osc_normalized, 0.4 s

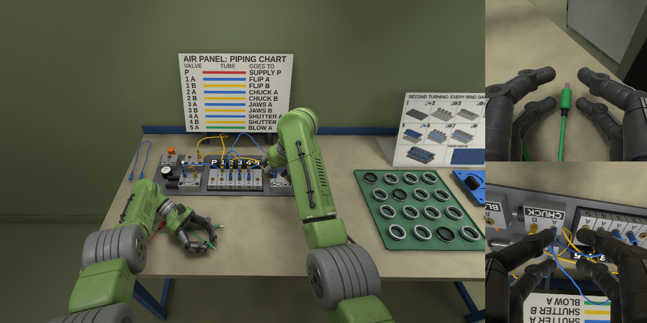R 630 -109 169, 33 6 -94, -18 98 0, 21, tips 18 -19 147, 18 18 147, -18 18 147, -18 -19 147. L 453 109 27, -48 -80 -37, -86 52 0, 22, tips 18 19 147, 18 -19 147, -18 -18 147, -18 19 147. Base. Head 0 46. Camera 116 1 738, 70 0 -72, 0 -100 0

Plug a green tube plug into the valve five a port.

[-0.005, 0.000, 0.003, 0.000, 0.000, 0.000, 0.67, 0.000, 0.000, 0.000, 0.000, 0.000, 0.000, 0.000, 0.000, 0.000, 0.000, 0.000, 0.000, -0.006, -0.002, -0.003, 0.000, 0.000, 0.000, 0.66, 0.000, 0.000, 0.000, 0.000, 0.000, 0.000, 0.000, 0.000, 0.000, 0.000, -0.006, 0.000, 0.000, 0.000, 0.000, 0.000, 0.000]
